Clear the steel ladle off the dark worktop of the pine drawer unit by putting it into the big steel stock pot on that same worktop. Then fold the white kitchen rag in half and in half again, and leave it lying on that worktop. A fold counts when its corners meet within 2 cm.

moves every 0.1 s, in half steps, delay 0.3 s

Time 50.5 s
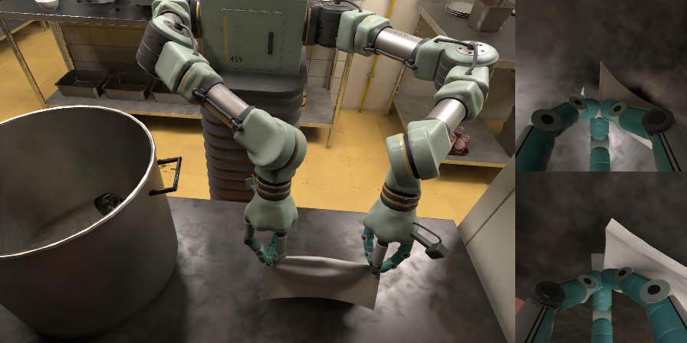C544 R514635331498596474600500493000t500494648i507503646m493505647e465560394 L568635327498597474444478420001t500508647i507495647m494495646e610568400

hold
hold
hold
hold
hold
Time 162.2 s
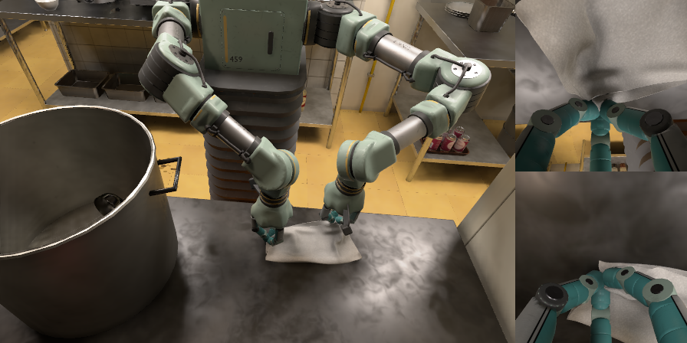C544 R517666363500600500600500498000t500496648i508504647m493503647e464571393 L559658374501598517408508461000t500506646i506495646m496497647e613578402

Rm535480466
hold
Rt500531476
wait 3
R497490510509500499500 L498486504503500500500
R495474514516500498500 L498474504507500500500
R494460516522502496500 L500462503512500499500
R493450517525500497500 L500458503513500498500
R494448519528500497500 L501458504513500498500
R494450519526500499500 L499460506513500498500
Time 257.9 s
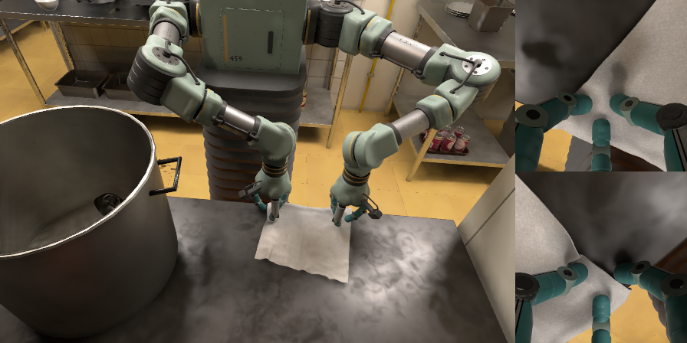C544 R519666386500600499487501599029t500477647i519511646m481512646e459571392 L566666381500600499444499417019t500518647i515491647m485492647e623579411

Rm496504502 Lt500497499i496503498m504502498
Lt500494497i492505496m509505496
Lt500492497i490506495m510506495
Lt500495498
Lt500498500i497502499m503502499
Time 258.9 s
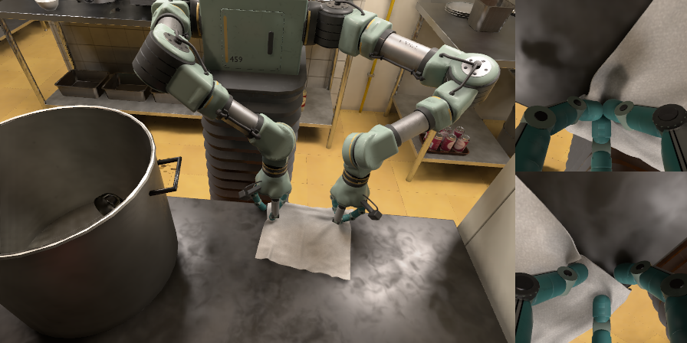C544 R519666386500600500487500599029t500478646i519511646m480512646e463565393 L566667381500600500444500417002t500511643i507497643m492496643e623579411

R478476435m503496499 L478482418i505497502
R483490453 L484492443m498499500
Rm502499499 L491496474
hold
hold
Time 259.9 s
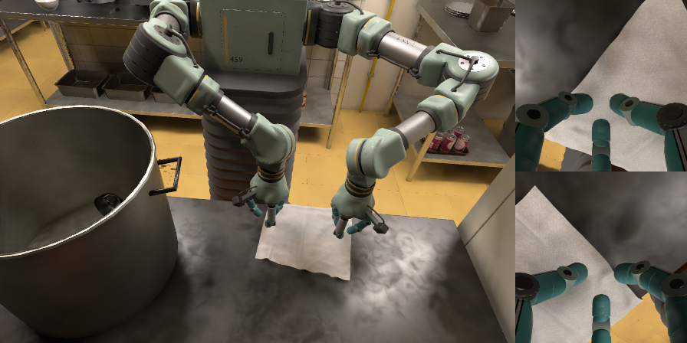C544 R516659375499600500486500599029t500477647i519511646m481511647e459562393 L563659365500600500444500417019t500518647i515491647m485491646e616575404

R485516449 L488510432
R491524467 L492520451
R494528482 L495530472
R498526494 L496530488
R497520500 L498524497
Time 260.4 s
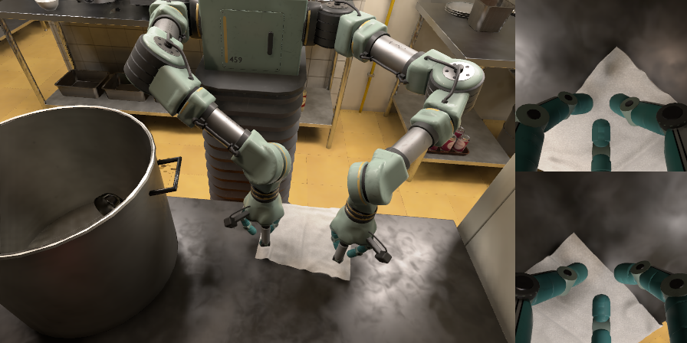C544 R512661361500600500487499599029t500477647i519511646m481511647e459567392 L560661349500600501444500417019t500518647i515491647m485491646e606577397

L497512500
hold
hold
hold
R497502492 L504502495
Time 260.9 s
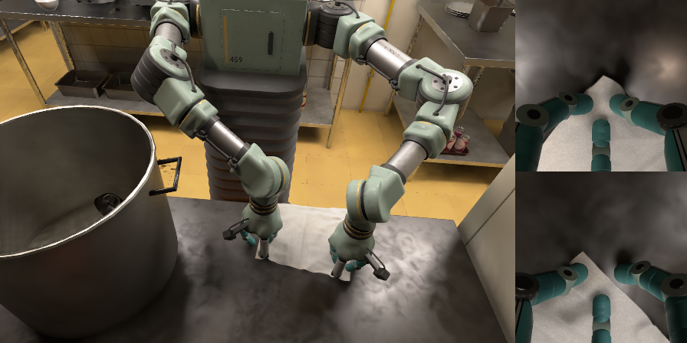C544 R512666358500600500487500599029t500478647i519511646m481511647e460572392 L560666344500600500444500417018t500517646i515491646m485491646e602581395

R499500481500498500500m499500500 L509500489500498500500
R499500474 L514500482
R501500470500496500500 L516500481500496500500
R499500471500496500500 L514500478500496500500i502500501
R499500471500496500500 L511500477500496500500
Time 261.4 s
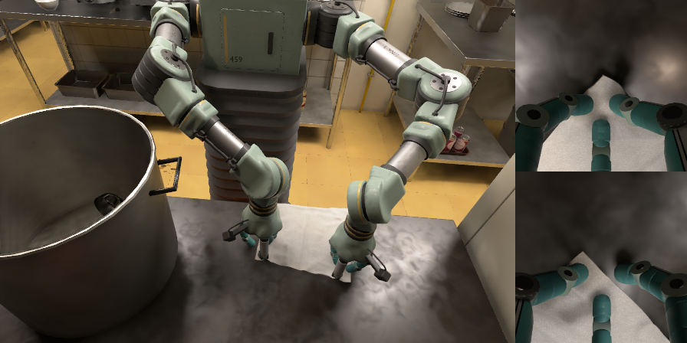C544 R512666357500600500486500599028t500478646i519511646m481512646e461573392 L561666343500600500444500417018t500517646i514491646m485491646e602581395

R499500471500496500500m499499501 L508500477500496500500
R499500468500496500500 L505500476500496500500i503499501
R499500468500496500500 L504500475500496500500
R499500471e529542509 L504500475499496498500
R497500472500496500500e534542510 L504500475499496498500
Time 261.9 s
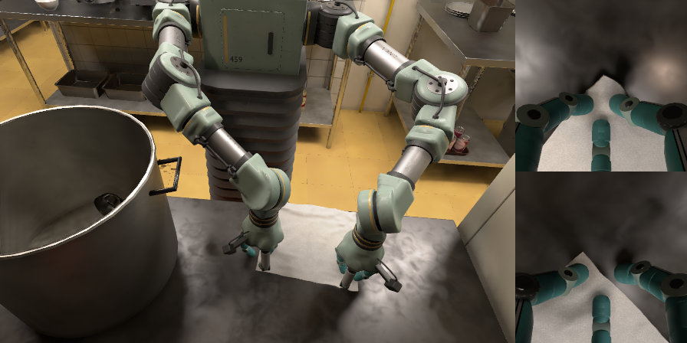C544 R512666350500600500483500599029t500478646i519511646m480512646e465577393 L563666338500600500446500416018t500517646i514492646m485491646e600582394

R497500475 L504500478
R497500485 L502500486500498500500t500501501i503500501
Lm500499501
hold
hold
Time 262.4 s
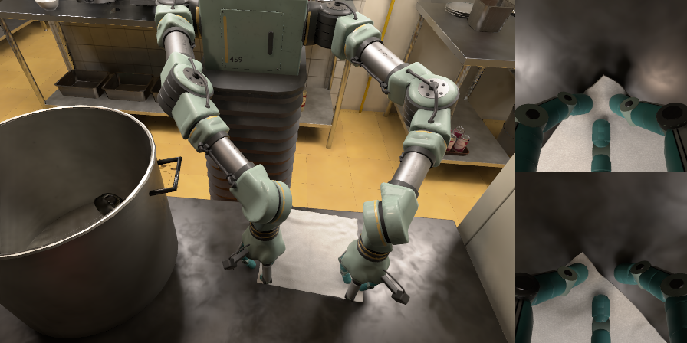C544 R512666342500600500480500598029t500478646i519511646m480511647e471583395 L565666332500600500449500414019t500517646i515491646m485491646e595583391

R497478510500496500500t500494501i504502501m496502500 L501476504500504500500t500505500i505498501m497498500
R499454516500494500500t500492501i505503501m494503500 L504454509500508500500t500513500i512493501m490494500
R502440533500490500500t500494500m495503500 L511440529500512500500t500511500i510494500
R505444558500488500500t500499499m498502500 L517446554499516498500t500506500i505497500m494497500
R506460577500488500500 L524460574499516498500t500500499i500499499
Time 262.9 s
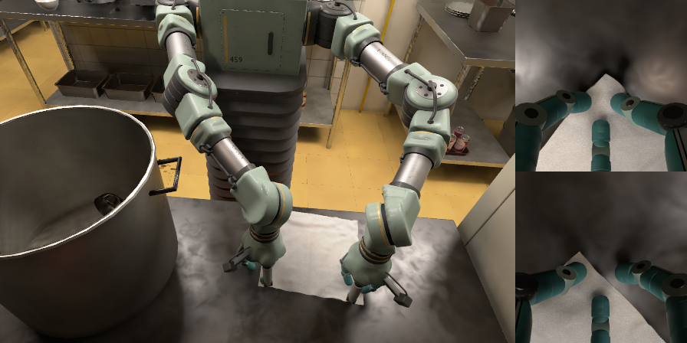C544 R512665341500600500479500598034t500474647i521512646m478512647e472584395 L565665331500600500448500415024t500520647i519490647m483490647e594583391

R508474580499490498500 L524474578500514500500
R508486573500492500500 L525486573501512502500t500499500
R506492563500492500500 L522490561503510500500
R503492549 L515494548502508499500
R502494538502496499500 L508494536502506499500
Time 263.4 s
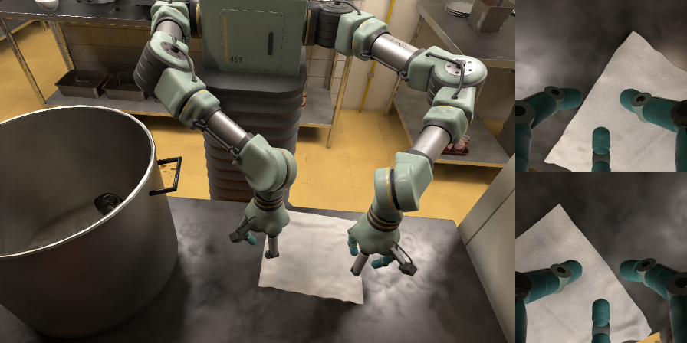C544 R514656354500600499471501596041t500472646i524514647m475514647e462569393 L570656343500600499439499421040t500528646i525486647m476486647e607575398

R499494523 L505494524
L501494512500502500500
hold
L500498503
hold
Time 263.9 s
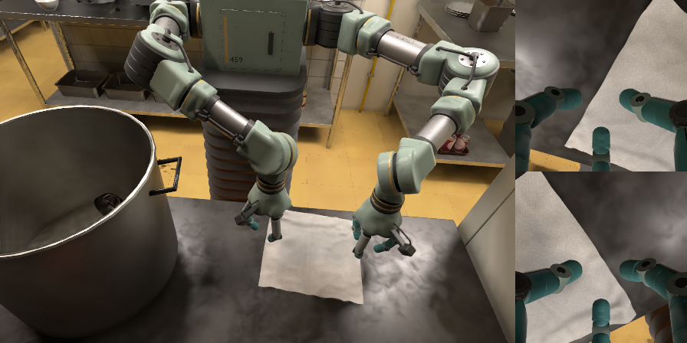C544 R515655363500600500467500595041t500472646i524514647m475514647e459565393 L573655352500600500435500424040t500528647i525486646m476486647e615573404

hold
hold
R498512501500498500500 L497510502
R500524500 L495524504500498500500
R500534497498496501500 L495534504500496500500
R499536496 L496534501
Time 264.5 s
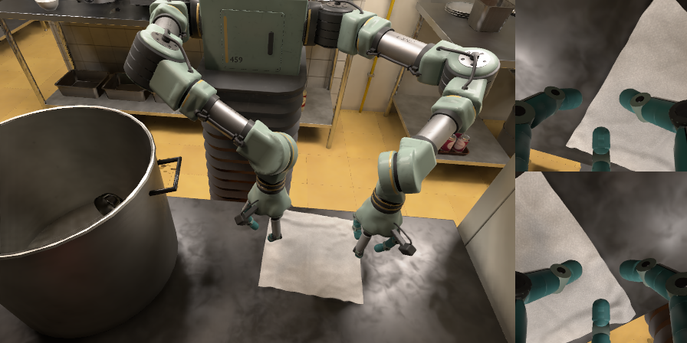C544 R515655363500600500467500595041t500472646i524514647m475514647e459565393 L573655352500600500435500424040t500528647i525486646m476486647e616573404

R499536498 L495534504
R500534500500498500500 L495532504500498500500
R500530503 L495530504
R498524501 L497524502
R497514502
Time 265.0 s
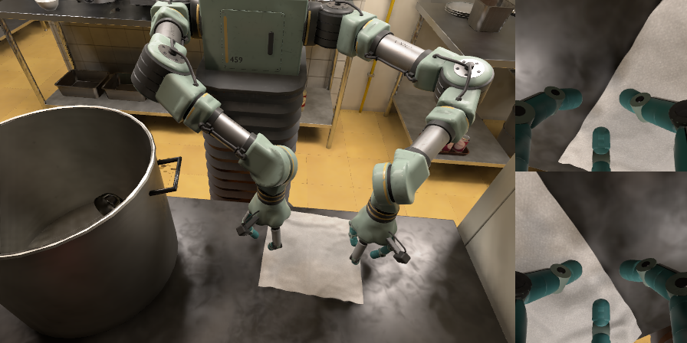C544 R516663362499600500465500594041t500472646i524514647m475514647e461570392 L572663352500600500436500423040t500528647i525486646m476486647e615577403

R497506502 L500504503
hold
Lt500501500
hold
Rt500504501i496498500m503498501 Lt500496500i497502500m503502500
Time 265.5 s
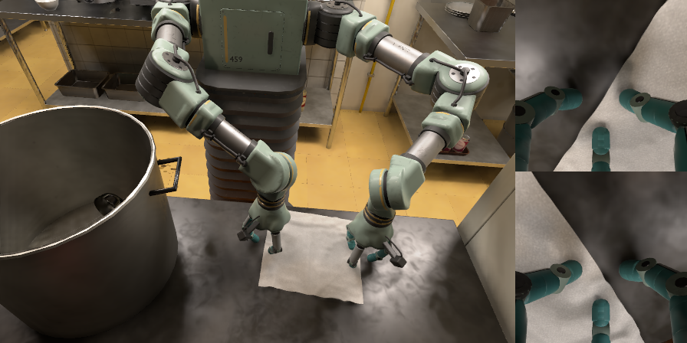C544 R516666362500600500465500594040t500472646i524514647m476514646e462574392 L572666352500600500437500423039t500528647i525486646m476486646e614580402

R498504501t500504500i495497500m504498500 L497504502t500495500i496502500m504502500
Rt500505500 Lt500495500i496502500
R501502502t500505500i495497500m504498500 L495504504t500495500i496502500m503502500
Rt500505500i495497500m503498500 L496502505t500496500i496502500m503502500
R502502503t500505500m503498500 L495502506t500496500i496503500
R502502503t500505500i495497500m503498500 L495502506t500496500i496503500m503502500
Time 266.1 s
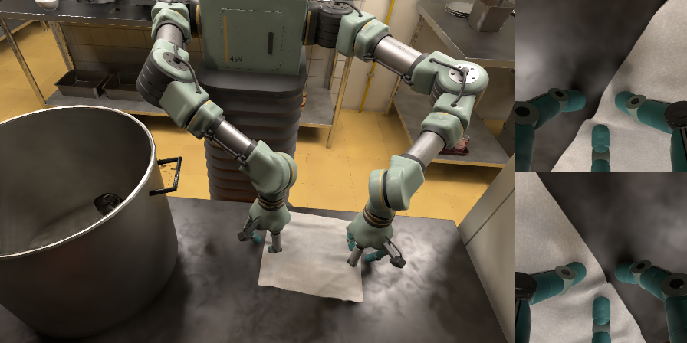C544 R516666361500600500465500594031t500476646i520512647m479513646e462574392 L572666352499600500437499423031t500523646i521487646m480488646e613580402

R504502502t500504500i495497500m503498501 L494502505t500496500i496502500
Rt500504500m503498501 L494502505t500496501i496502501m502502501
R502502503t500504501i495497500m503498501 L494502505t500496501m502502501
R502502503t500504500i495497500m503497500 L494504505t500496500i496503500m503502500
R504502502t500505500i495497500m504497500 L494504505t500495500i495503500m504503500
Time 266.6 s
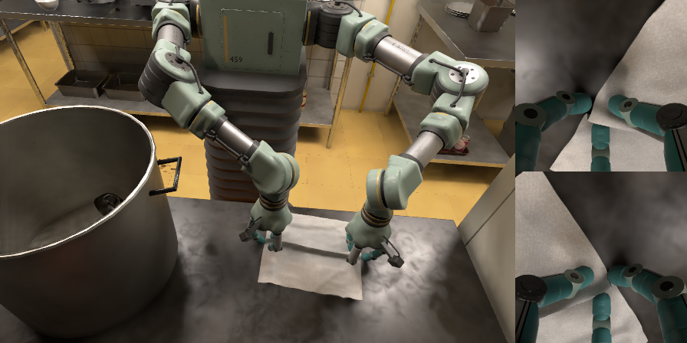C544 R517666361499600500465500594017t500484646i513508647m484510646e463574393 L571667352500600500437500423019t500516646i516491646m484490646e613580402

R504502502t500505500i495497500m504497500 L494504505t500495500i495503500
R504502502t500505500i495497499 L494504505t500496500i496503500m503502500
Rt500505500i494497499m504497500 L494504505t500495500i495503500m504503500
R502504503t500506500i493496499m505496500 L495504506t500495500i495503500
Rt500507497i491495495m508494496 Lt500500499i495503500m499502500
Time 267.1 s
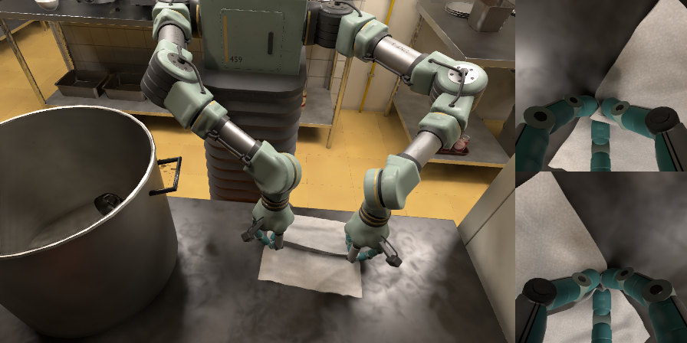C544 R518666361499600500465500594006t500490647i508505648m489507647e464575393 L570666352500600500437500423008t500509647i511494647m488492646e613580402

Rt500520488i475486482m523485484 Lt500501499i493504499
Rt500530479i464479467m534479470 Lt500496499i496502498m502502499
Rt500532476i462477462m536478465 Lt500484493i483510489m516510491
Rm535478466 Lt500474484i471516475m528517478
Lt500469476i464521463m535521467
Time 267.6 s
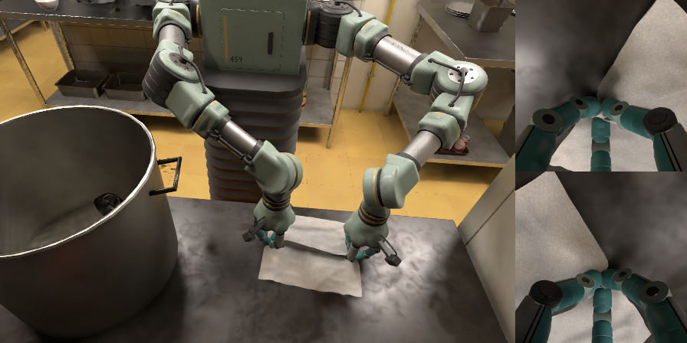C544 R519666361499600500465500594001t500493647i507504648m491507647e465575393 L569666352500600499437500423004t500509647i508496648m489493647e612580401

Ri462478463 Lt500469477i464522464
Li465521465m534521468
Lm534521469
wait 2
R498500504 L498500504
R498484504 L498484504
R498462504 L498464504
R498440504 L500440503
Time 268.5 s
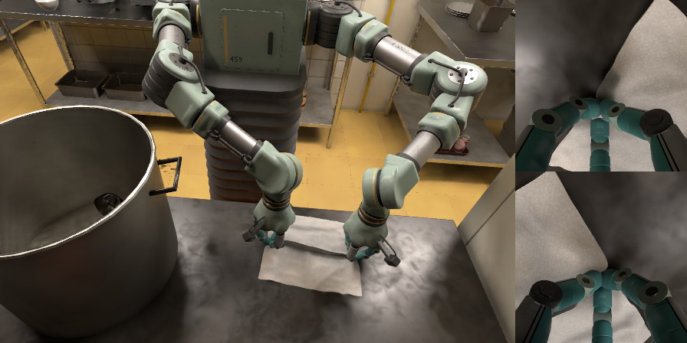C544 R519666361499600500465500594000t500493647i506504647m492506647e465575393 L569666352500600499437499423001t500506647i507496647m491494646e612580401

R498432504 L499432506
R498440504 L498438504
R498454504 L498452504
R498472504 L497472502
L498486501
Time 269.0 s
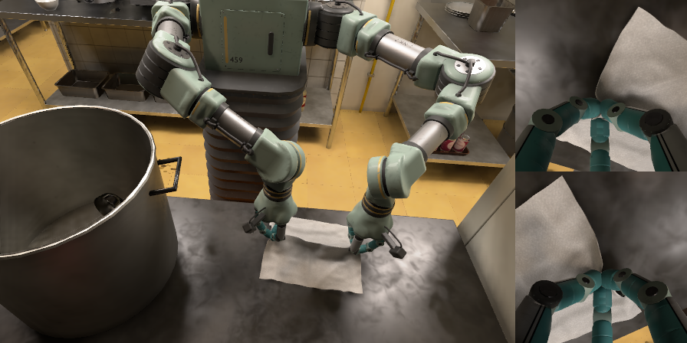C544 R519657361499600500465500594000t500493647i506504647m492506647e463569393 L569657353500600500437500423001t500506647i507496647m491494646e614576402

hold
hold
hold
hold
hold
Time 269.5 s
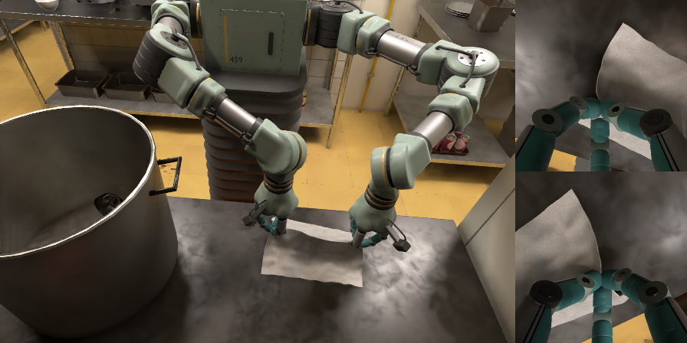C544 R519652361499600500465500594000t500493647i506504647m492506647e463565393 L569653352500600500437500423001t500506647i507496647m491494646e614572403

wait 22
R498474504 L499472506
R497450507 L500446507
R498424511 L504420512
R500414520 L504412522502500499500
R501422539506498498500 L507422544506500498500
R504438561513498498500 L506440567513498498500
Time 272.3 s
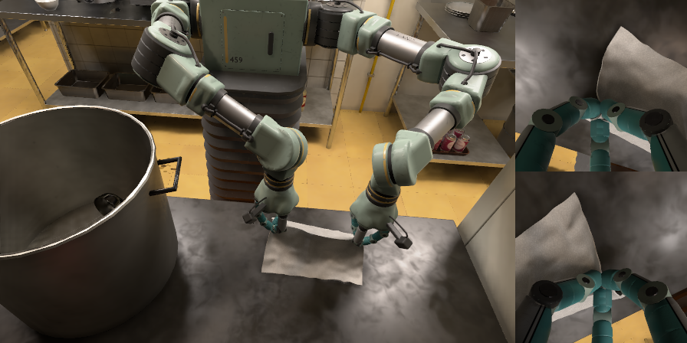C544 R519649361499600500465500594000t500493647i506504647m492506647e462562393 L569649353500600500437500423001t500506647i507496647m491494646e615570403

R506464577518496497500 L509466585518496497500
R509480587519496499500 L509484592520496498500
R508494593520496498500 L510494596520496498500
R509496595520496498500 L510498599520496498500
R507498596520496498500 L510498599520496498500
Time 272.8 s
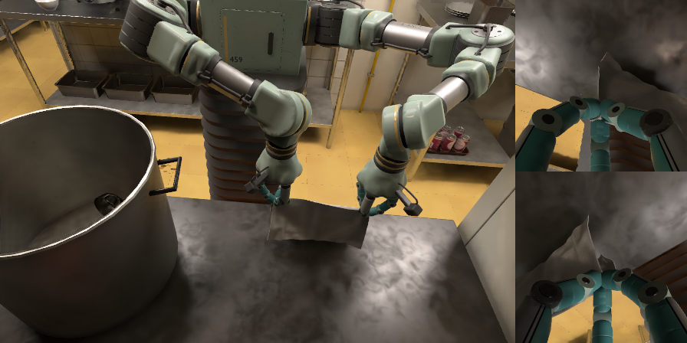C544 R520634371501600506464495593000t500493647i506504647m492506647e459551395 L571634363501600506437505422001t500506647i507496647m491494646e620562409

R508498593520496498500 L510498599520496498500
R506498587519496499500 L508496593518496497500
R507498579516498498500 L506498584516498498500
R505498565513498498500 L505498568513498498500
R503498549510498497500 L503498552512498499500
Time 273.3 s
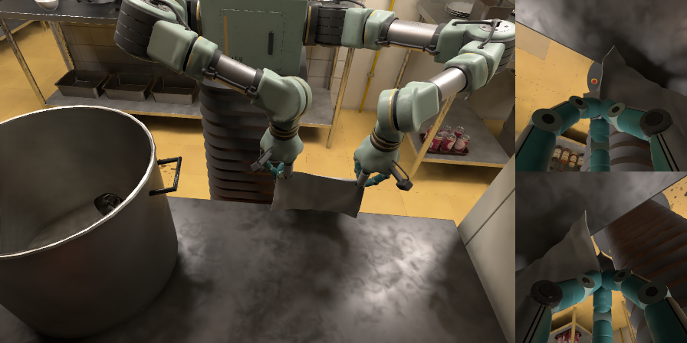C544 R522633392502598521460482590000t500493647i506504647m492506647e456551395 L574634385502598521440518422001t500506647i507496647m491494646e627562416

R501498529 L501496532e505494506
L499496516504500499500e500496500
R496498505503500500500 Le498496497
hold
L498498501
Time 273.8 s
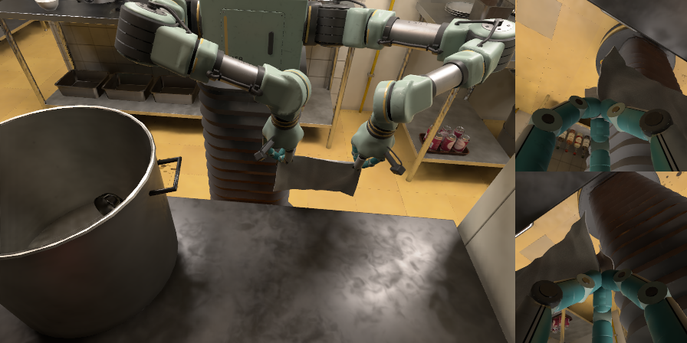C544 R524633405502595530459474587000t500493647i506504647m492506647e456553394 L575634400502595530442526423001t500506647i507496647m492494646e631564420

hold
R500498503
hold
hold
hold
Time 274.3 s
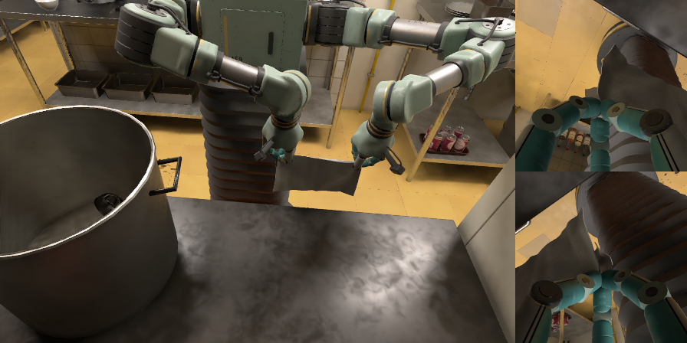C544 R523634405502595531459472587000t500493647i506504647m492506647e456554394 L575634400502595531442527423001t500506647i507496647m492494646e630563420

hold
hold
hold
hold
hold
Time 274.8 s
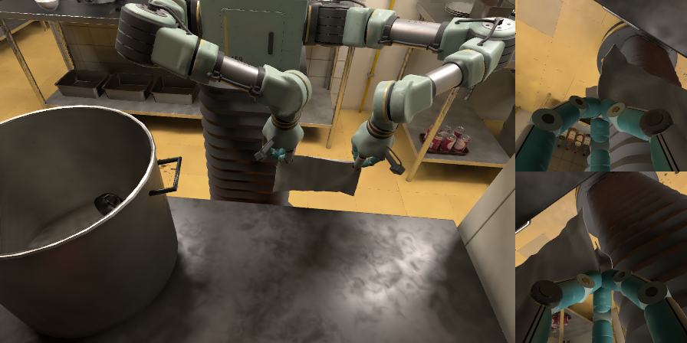C544 R524634405502595531459472587000t500493647i506504647m492506647e456554394 L575634400502595531442527423001t500506647i507496647m492494646e630563420

hold
R498520504 L498520504
R498546504 L498546504
R497568507 L499568506
R498578504 L498578504
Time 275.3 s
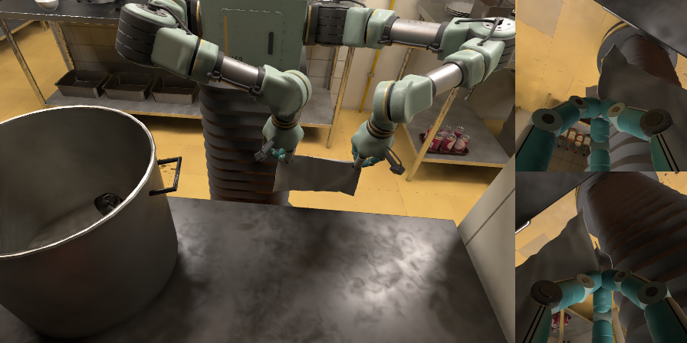C544 R524634405502595531459472587000t500493647i506504647m492506647e456554394 L575634400502595531442527423001t500506647i507496647m492494646e630563420

R497582500 L497580500
R497578492497500500500 L497578492497500500500
R495562469493500500500 L495562469493500500500
R493542446487500499500 L493542446488500501500
R490522428486500501500 L492522427484500502500
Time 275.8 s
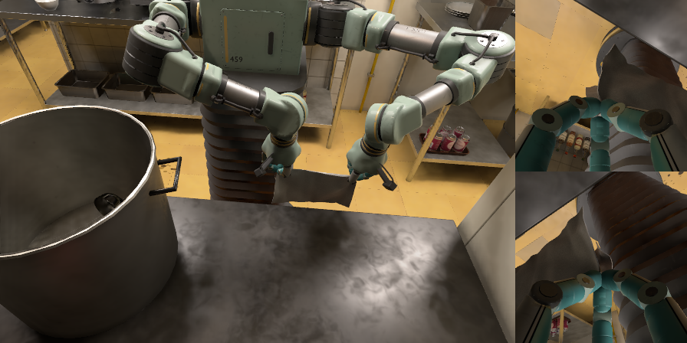C544 R524648405502595531459472587000t500493647i506504647m492506647e458564393 L575648400503595531442527423001t500506647i507496647m492494646e629570418

R490510421484500502500 L492510420484500502500
R492504420484500502500 L490502418484500502500
R490502418484500502500 L490502418486500501500e471498469
R490504418486500501500 L492504420486500501500e469498468
R492506420486500501500 L492506420486500501500
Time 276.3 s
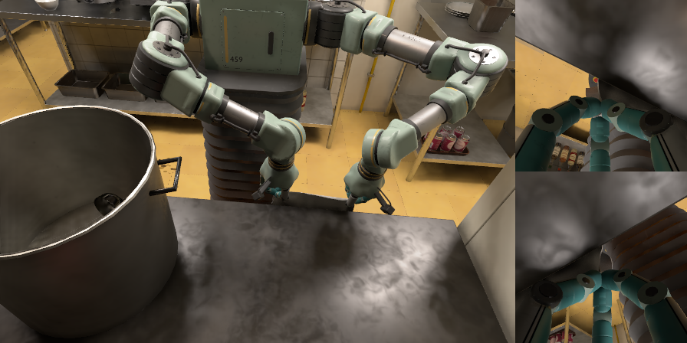C544 R522658393502597524459479589000t500493647i506504647m492506647e460569392 L574658388502597524441521422001t500506647i507496647m492494646e625575413

R492508420486500501500 L492506420484500502500
R492510420486500501500 L490510418484500502500
R490512418486500501500 L492512420486500501500
R490514421486500501500 L491514423486500501500
R491514425486500501500 L491512425486500501500
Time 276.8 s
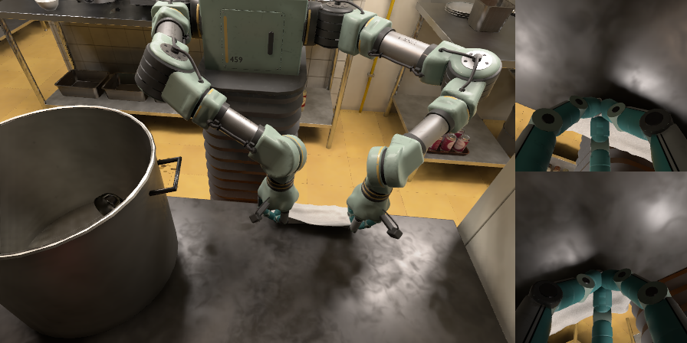C544 R521660374501599513459488590000t500493647i506504647m492506647e463570393 L573660368501599514441511420001t500506647i508496647m492494646e619575406

R491512433487500502500 L491512433488500501500
R494508447488500501500 L493508446490500500500
R495506462 L494504460493500500500
R496502481 L496502478
R496500495497500500500
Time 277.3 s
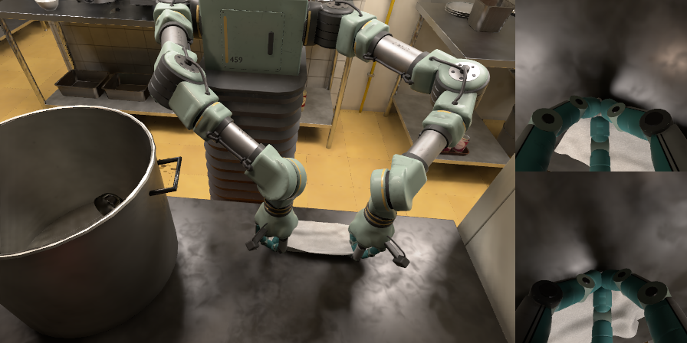C544 R520663355500600503459497591000t500493647i506504647m492506647e468576393 L571664350500600504441503419001t500506647i508496647m492494646e611578400

R497498502 L498498501497500500500
hold
hold
L500496503
hold
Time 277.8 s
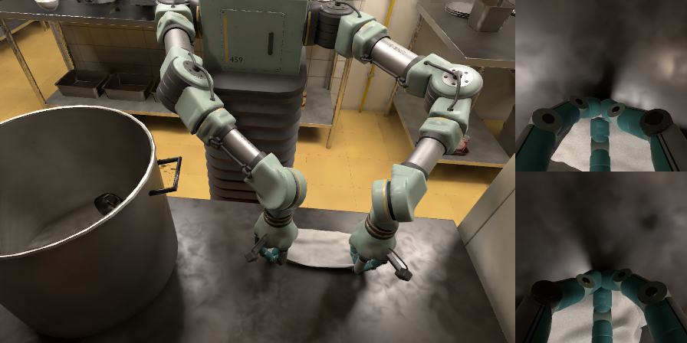C544 R519665349500600500459500591000t500493647i506504647m492506647e471579394 L571665344500600501441500419001t500506647i508496647m492494646e608580398

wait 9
R497496502t500529479i465480466m533479469 L498496501t500472479i466519468m531520471
R498494501t500514489i480488483m519487484 L498494501t500487489i481510483m518512485
R497494500t500491497i505503496m496501496 L497492500t500510498i504497497m496499498
R497490500t500480499i518510499m485508499 L498490497t500521500i516489500m485492501
R496478501t500478501i520512501m483509501 L498482497t500523501i518488501m482490502
R494464505t500485501i516510502 L500474500t500515502i514491502m486492503
